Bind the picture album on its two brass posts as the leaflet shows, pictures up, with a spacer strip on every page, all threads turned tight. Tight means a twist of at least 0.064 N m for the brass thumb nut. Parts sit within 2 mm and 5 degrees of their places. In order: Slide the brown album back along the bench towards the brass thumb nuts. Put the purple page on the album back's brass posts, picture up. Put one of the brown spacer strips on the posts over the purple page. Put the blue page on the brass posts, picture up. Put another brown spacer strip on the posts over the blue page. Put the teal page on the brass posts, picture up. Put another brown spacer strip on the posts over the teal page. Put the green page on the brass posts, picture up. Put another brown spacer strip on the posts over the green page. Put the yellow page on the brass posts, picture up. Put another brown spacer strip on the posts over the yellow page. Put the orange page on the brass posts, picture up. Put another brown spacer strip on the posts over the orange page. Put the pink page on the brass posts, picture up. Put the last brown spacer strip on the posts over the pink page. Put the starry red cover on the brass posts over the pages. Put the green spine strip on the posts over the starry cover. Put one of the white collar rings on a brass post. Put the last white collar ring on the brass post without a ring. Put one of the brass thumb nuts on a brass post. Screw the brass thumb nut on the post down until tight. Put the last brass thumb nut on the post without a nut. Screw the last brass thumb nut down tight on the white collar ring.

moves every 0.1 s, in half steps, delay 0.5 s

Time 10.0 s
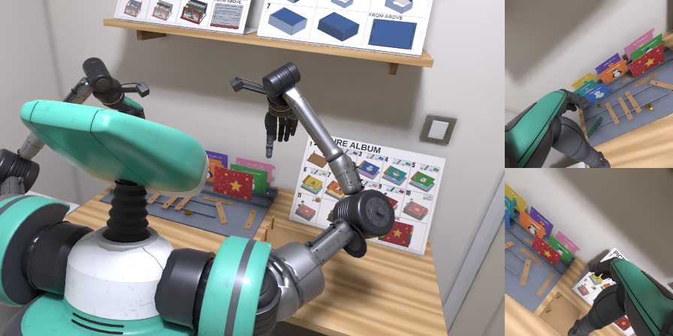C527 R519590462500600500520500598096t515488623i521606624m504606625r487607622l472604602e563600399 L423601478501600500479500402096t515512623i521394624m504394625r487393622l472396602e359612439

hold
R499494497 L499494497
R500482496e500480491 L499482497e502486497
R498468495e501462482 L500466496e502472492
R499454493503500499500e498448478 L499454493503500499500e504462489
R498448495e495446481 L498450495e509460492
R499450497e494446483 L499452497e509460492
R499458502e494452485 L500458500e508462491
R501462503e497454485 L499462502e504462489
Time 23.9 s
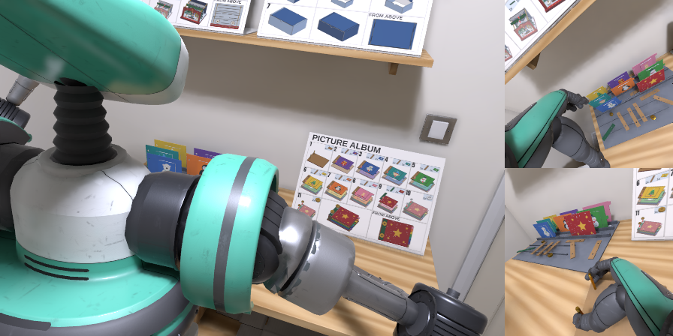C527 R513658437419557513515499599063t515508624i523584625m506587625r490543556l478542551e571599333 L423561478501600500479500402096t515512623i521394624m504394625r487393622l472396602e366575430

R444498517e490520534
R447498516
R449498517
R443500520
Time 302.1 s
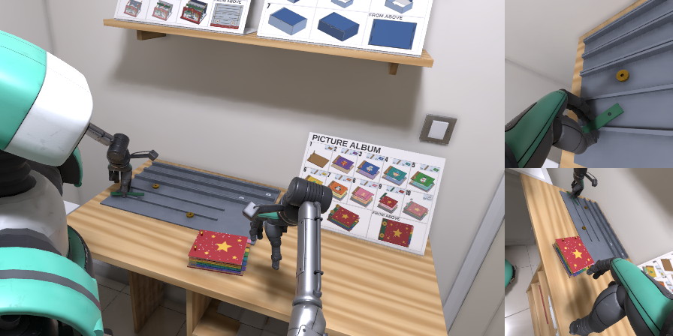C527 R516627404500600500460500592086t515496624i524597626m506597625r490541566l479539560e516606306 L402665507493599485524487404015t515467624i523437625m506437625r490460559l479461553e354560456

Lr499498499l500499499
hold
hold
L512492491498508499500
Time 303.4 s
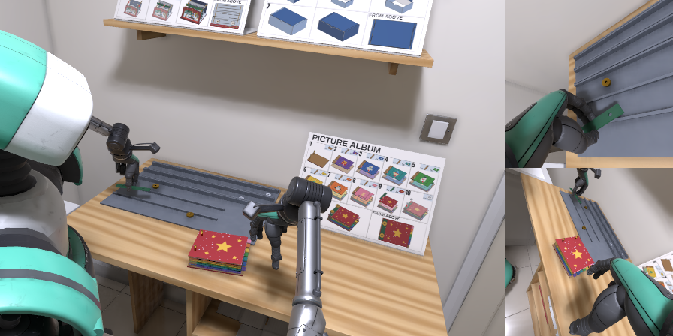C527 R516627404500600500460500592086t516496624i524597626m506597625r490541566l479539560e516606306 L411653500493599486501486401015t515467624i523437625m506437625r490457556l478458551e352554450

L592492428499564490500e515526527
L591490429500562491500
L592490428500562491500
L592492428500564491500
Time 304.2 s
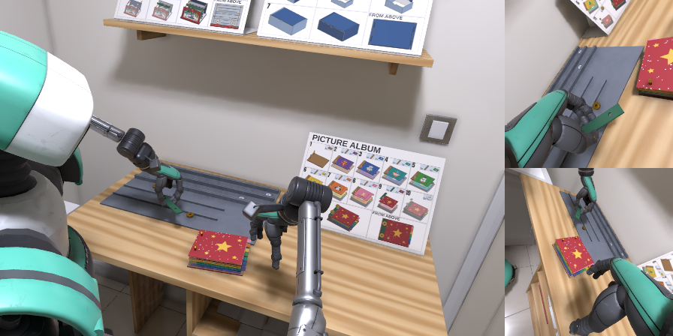C527 R516627404500600500460500592086t515496624i524597626m506597625r490541566l479539560e516606306 L449647470496600493420493440015t515467624i523437625m506437625r490457556l478458551e355559456

L558520455499542493500
L537514471500526496500
L518506485501512498500
hold
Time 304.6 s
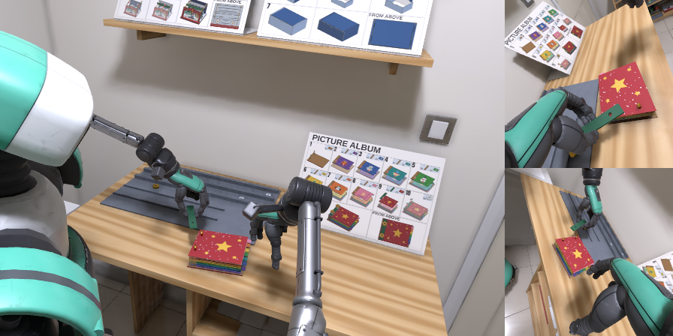C527 R516627404500600500460500592086t516496624i524597626m506597625r490541566l479539560e516606306 L468646455500600494401499483015t515467624i523437625m506437625r490457556l478458551e364573465

hold
hold
L494500499498500499500
L485502498
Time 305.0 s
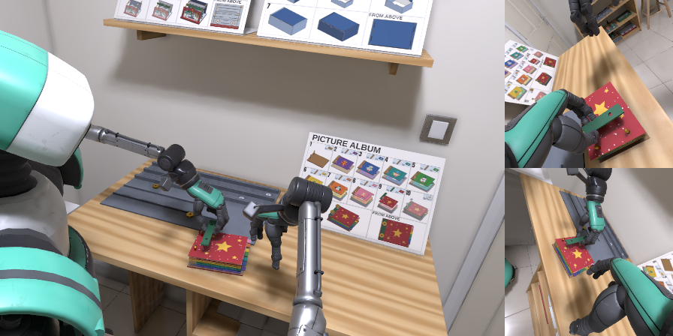C527 R516627405500600500460500592086t516496624i524597626m506597625r490541566l479539560e516606306 L481650445503600494401504514015t515467624i523437625m506437625r490457556l478458551e374591470

L474506501
L467506502
L468508500
L475510500501502498500
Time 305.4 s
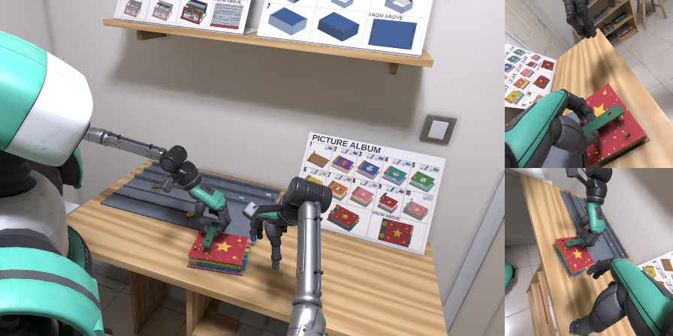C527 R516627404500600500460500592086t516496624i524597626m506597625r490541566l479539560e516606306 L481650444503600495401504516015t515467624i523437625m506437625r490457556l478458551e375592470

L486510501
L495508502
hold
hold
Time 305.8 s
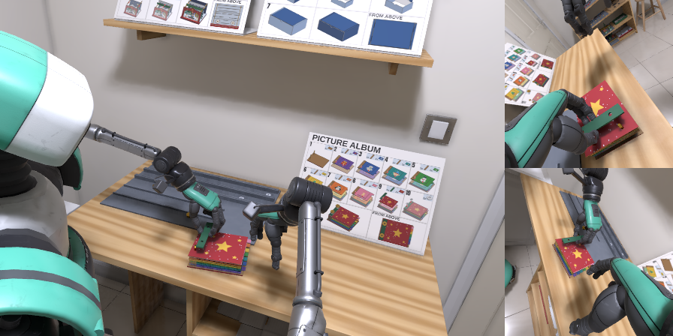C527 R516627404500600500460500592086t516496624i524597626m506597625r490541566l479539560e516606306 L477651444503600494401504516015t515467624i523437625m506437625r490457556l478458551e371586469

hold
L500500500499500502500
hold
L500504500
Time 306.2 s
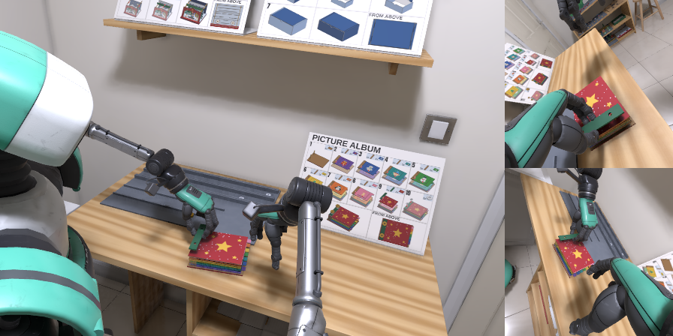C527 R516627404500600500460500592086t515496624i524597626m506597625r490541566l479539560e516606306 L473653444504600494402505517015t515467624i523437625m506437625r490457556l478458551e368582468

L499506497
L499508497
L500508500t500485495i499509497m500506498
hold
hold
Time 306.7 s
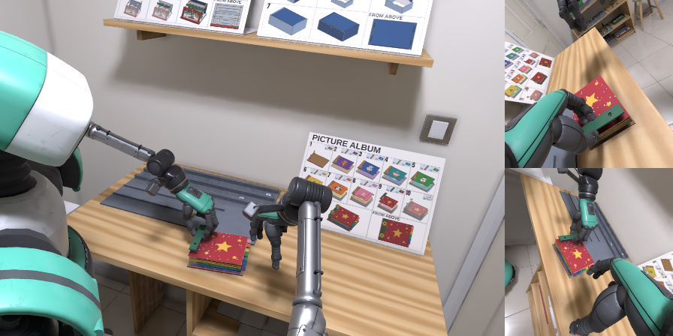C527 R516627404500600500460500592086t515496624i524597626m506597625r490541566l479539560e516606306 L473653444503600494402504517015t515467624i523437625m506437625r490457556l478458551e369583468

hold
hold
hold
L498502499501500498500
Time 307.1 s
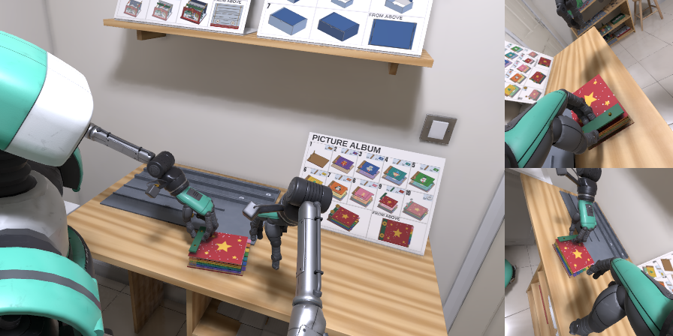C527 R516627404500600500460500592086t515496624i524597626m506597625r490541566l479539560e516606306 L473655444503600494402504517015t515467624i523437625m506437625r490457556l478458551e369584468

L499504497503498499500
L499506497504498500500
L498506499505500498500t501489496i499506498m499505498
Lt500496499i500502499m500502499
Lt500501500i500499500m500499500
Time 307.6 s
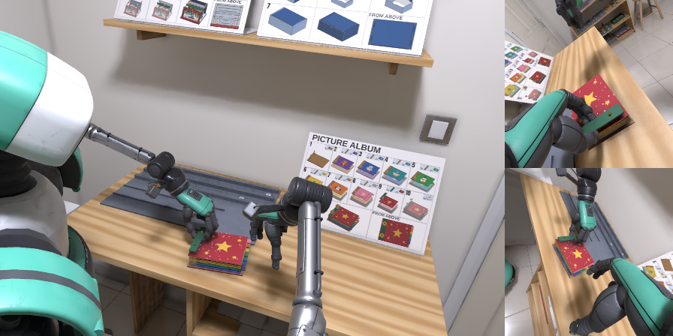C527 R516627404500600500460500592086t516496624i524597626m506597625r490541566l479539560e516606306 L473655444504600494402505517015t515467624i523437625m507437625r490457556l478458551e369584468

L500500500t500501500i500499500
Lt500502500i500498500m500498500
Lt500502500i500498500m500497500
Lt500507500i500494500m500493500r500501501l500501501
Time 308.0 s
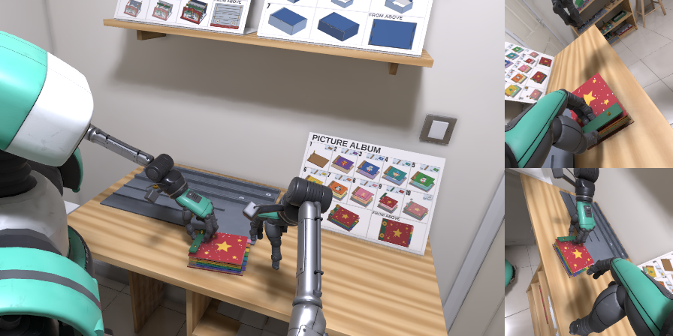C527 R516627404500600500460500592086t516496624i524597626m506597625r490541566l479539560e516606306 L473656444505600497401505516015t515467624i523437625m506437625r490457556l478458551e369584468

Lt500507500m500492500r500501502l501503503
Lt500506500r500502506l500501504
Lm500498500r500501504l501502504
Lm500501500r501503504l501501505
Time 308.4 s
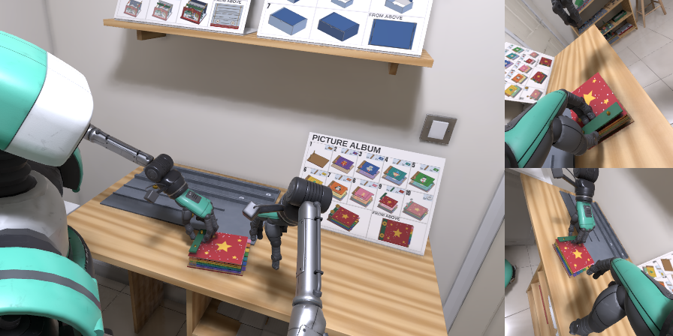C527 R516627404500600500460500592086t515496624i524597626m506597625r490541566l479539560e516606306 L473656444505600497401505516020t515470624i523435625m507435625r490457556l478458551e369584468

Lr500502503
Lr500501503l500499503
Ll500500502
Lr500499502
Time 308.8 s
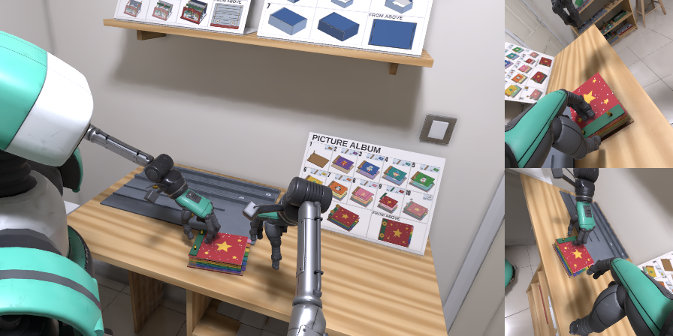C527 R516627404500600500460500592086t516496624i524597626m506597625r490541566l479539560e516606306 L473656444505600497401505516034t515477624i523429625m507427625r490459560l478460554e369584468

L500498500
L500488500
L500476500
L500470500r500500501
L500472500
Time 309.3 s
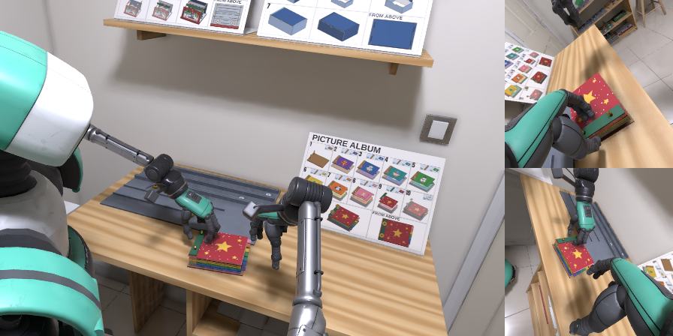C527 R516627404500600500460500592086t515496624i524597626m506597625r490541566l479539560e516606306 L473656444505600497401505516034t515478624i523429625m507428625r490461564l478461559e369584468

L500484500
L498494499
hold
hold
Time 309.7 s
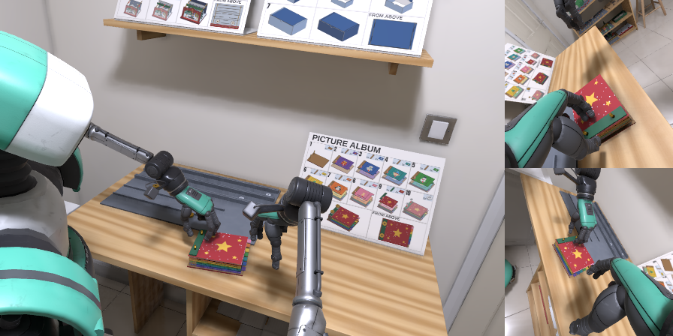C527 R516627404500600500460500592086t515496624i524597626m506597625r490541566l479539560e516606306 L473653444505600497401505516034t515478624i523429625m507428625r490460565l479461560e369583468

hold
Lt500504501i500494502m499504498
Lt500514502i498483503m499516488
Lt500525501i494473501m499527468
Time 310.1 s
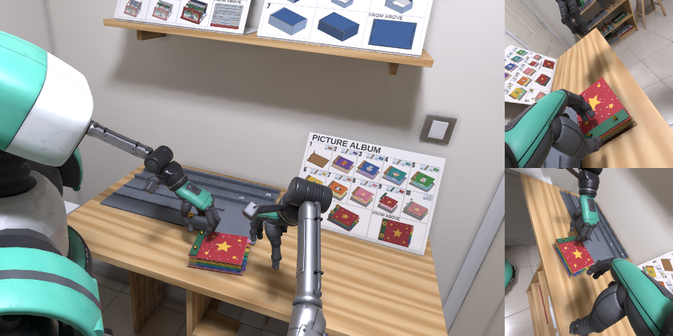C527 R516627404500600500460500592086t516496624i524597626m506597625r490541566l479539560e516606306 L473650444505600497401505516034t515478624i523429625m507428625r490460566l479461560e368581468

Lt501528498i495474497m500522459
Lt500520496i494484496m501510470
Lt500510497m501501483
Li498498499
Lm500499496
hold
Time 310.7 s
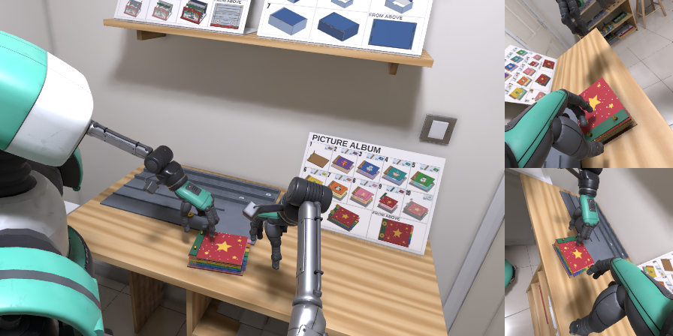C527 R516627404500600500460500592086t516496624i524597626m506597625r490541566l479539560e516606306 L473650444505600497401505516048t515492626i521411628m505447609r490460566l479461560e368581468

Lm500500499
hold
hold
hold
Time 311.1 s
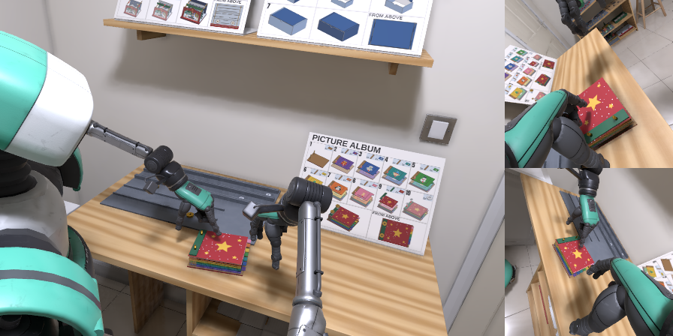C527 R516627404500600500460500592086t516496624i524597626m506597625r490541566l479539560e516606306 L473650444505600497401505516070t515512623i515397625m506457576r490460566l479461560e368581468

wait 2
L501500503t500498501i500501500
L507502516t500488502i500506501
L515504531t500484501i500511501
L525506558499500502500t500487498i500509499
L534508581501502503500t500491493
L540510596501504503500t500490487i500507490
L543512603502504504500t501490485i501511482
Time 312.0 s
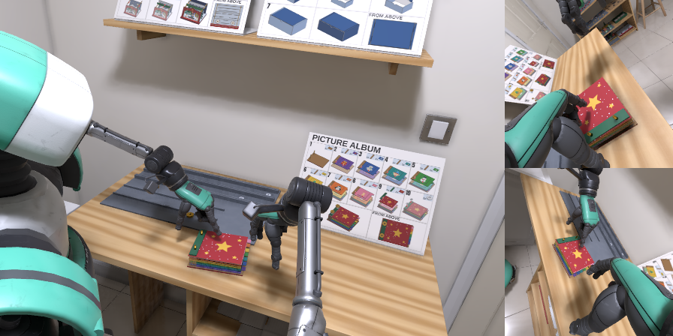C527 R516627404500600500460500592086t516496624i524597626m506597625r490541566l479539560e516606306 L473651445505600497401505516068t515511623i515399625m506456574r490460566l479461560e368581468

L545512604t501490489i501510485
L543512603503502502500t501489494i501509492
L543512603503502502500t500497499i500501499e568546502
L543512603503502502500t500497499i500505498m500500499r500499498l500500499
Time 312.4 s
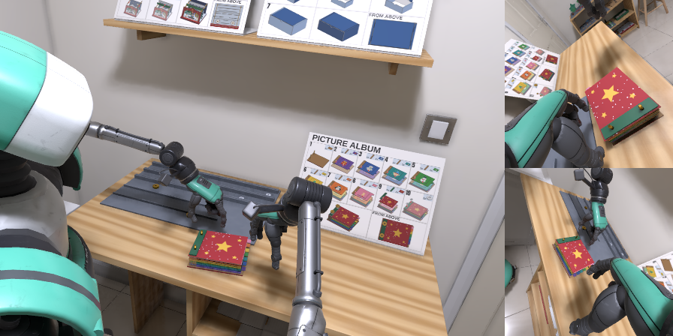C527 R516627404500600500460500592086t516496624i524597626m506597625r490541566l479539560e516606306 L479652459503600497402504517044t515493620i515411625m506456574r490460566l479461560e371587469

L541514602503502502500i500505500m500500501r500499500l501500500
L540520601503502502500
L535526596t500499500m500500501r500500501
L528528585502500501500t500501500
